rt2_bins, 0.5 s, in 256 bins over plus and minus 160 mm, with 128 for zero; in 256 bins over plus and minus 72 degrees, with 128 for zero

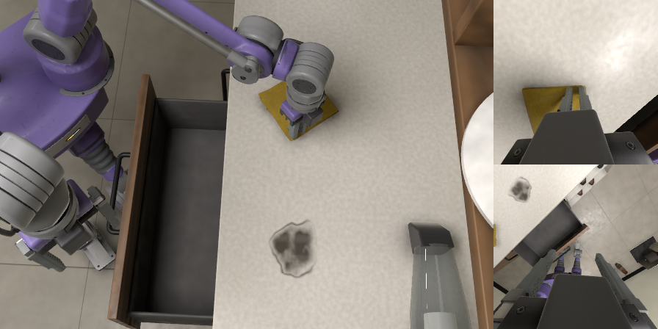R 426 -39 1196, 0 0 -100, 0 -100 0, 80. L 416 414 896, 0 0 -100, -9 -100 0, 12. Camera 698 6 1899, -27 26 -93, 67 74 1

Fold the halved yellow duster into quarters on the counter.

0 128 128 128 128 128 128 0 127 129 149 128 128 128 217
